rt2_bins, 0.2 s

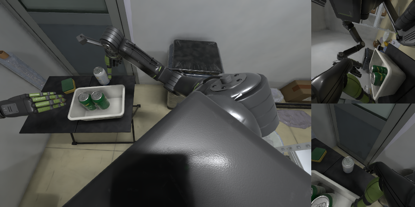R 547 -168 628, -1 36 -93, 82 -54 -21, 96, tips 15 -12 123, 21 106 124, 4 106 125, -12 106 122, -28 103 103. L 543 123 631, 24 -67 -70, 69 63 -37, 96, tips 15 12 123, 21 -103 125, 4 -106 125, -13 -106 122, -28 -103 103. Camera 69 -43 1084, 35 -32 -88, -67 -74 0

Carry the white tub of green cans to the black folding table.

0 129 125 130 128 128 128 0 128 128 128 128 128 128 128 128 128 128 128 128 128 128 128 127 129 131 128 128 128 0 128 128 128 128 128 128 128 128 128 128 128 128 128 128 128
